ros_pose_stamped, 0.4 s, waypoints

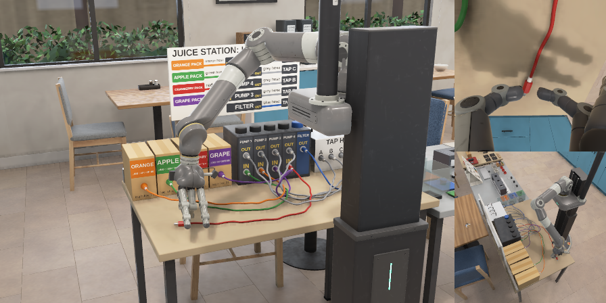R 304 463 840, -5 12 -99, -100 -4 4, 22, tips 0 -24 158, 30 125 157, 0 22 160, -30 125 157. Base. Camera -1181 764 1508, 92 -28 -29, -30 -96 -2
pose: {position: {x: 0.3038, y: 0.4632, z: 0.8404}, orientation: {x: -0.720, y: 0.691, z: 0.058, w: 0.025}}
gripper: {position: 0.0222}
thumb: {thumb_x: 0.0000, thumb_y: -0.0239, thumb_z: 0.1583}
index: {index_x: 0.0303, index_y: 0.1246, index_z: 0.1570}
middle: {middle_x: 0.0000, middle_y: 0.0216, middle_z: 0.1599}
ring: {ring_x: -0.0303, ring_y: 0.1250, ring_z: 0.1565}
base: {forward: 0.0000, left: 0.0000, turn_left: 0.000}

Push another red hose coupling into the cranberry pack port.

pose: {position: {x: 0.3043, y: 0.4598, z: 0.8050}, orientation: {x: -0.720, y: 0.691, z: 0.059, w: 0.027}}
gripper: {position: 0.0223}
thumb: {thumb_x: 0.0000, thumb_y: -0.0238, thumb_z: 0.1584}
index: {index_x: 0.0303, index_y: 0.1245, index_z: 0.1571}
middle: {middle_x: 0.0000, middle_y: 0.0219, middle_z: 0.1600}
base: {forward: 0.0001, left: 0.0000, turn_left: 0.000}
